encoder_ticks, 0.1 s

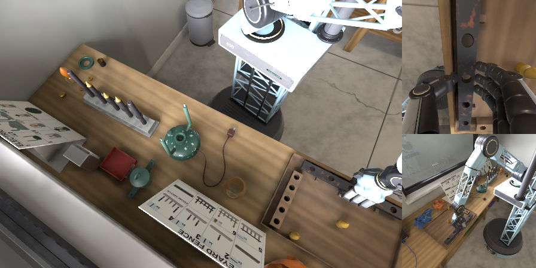R joints -72 52 4 102 -12 25 75, 233 640 44, 4 1 -100, 98 20 4, 33, tips 0 -35 175, 30 21 178, 0 21 177, -30 22 177. Torso joints 604. Base. Camera 681 312 974, -22 -28 -93, -68 73 -6
1225,2640,2097,3214,1906,2333,2900,33,0,-35,175,30,21,178,0,21,177,-30,22,177,604,0,0,2048

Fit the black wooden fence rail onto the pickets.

1216,2642,2088,3214,1902,2328,2907,17,0,-11,168,30,10,175,0,10,174,-30,11,174,604,0,0,2048
